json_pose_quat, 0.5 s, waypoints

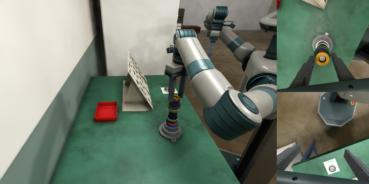R 339 -155 273, 0 0 -100, 0 100 0, 128. L 431 352 217, 0 0 -100, -52 -86 0, 52. Base. Camera 321 998 616, 36 -78 -51, -90 -43 1
{"right": {"position": [0.339, -0.155, 0.273], "rotation": [0.001, 0.000, -1.000, 0.001], "gripper": 0.128}, "left": {"position": [0.431, 0.352, 0.217], "rotation": [0.001, 0.963, -0.268, 0.000], "gripper": 0.052}, "base": [0.000, 0.000, 0.000]}

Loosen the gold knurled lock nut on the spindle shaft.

{"left": {"position": [0.430, 0.353, 0.217], "rotation": [0.000, 0.995, 0.097, 0.000], "gripper": 0.031}, "base": [0.000, 0.000, -0.001]}
